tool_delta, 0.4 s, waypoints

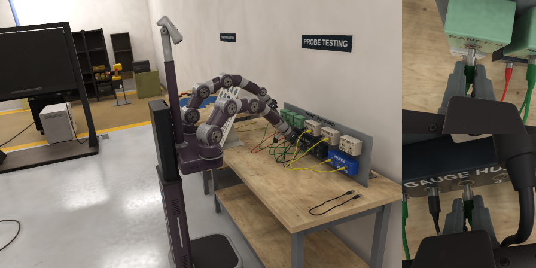R 533 772 1708, 62 76 18, 29 0 -96, 13. L 459 657 1943, 52 84 15, 29 0 -96, 13. Base. Camera 867, -4 35 93, 99 10 0

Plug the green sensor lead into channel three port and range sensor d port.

R509500507500500500487 L511501506500500500487 B500500500
